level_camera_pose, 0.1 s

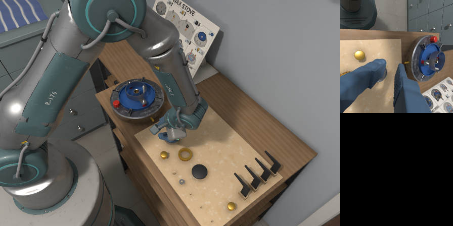R -33 758 541, -34 84 41, -19 -49 85, 22. Camera 893, 0 78 62, 100 1 0
R492689385466584541481451585022

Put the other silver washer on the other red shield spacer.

R494691380469588535467455583022
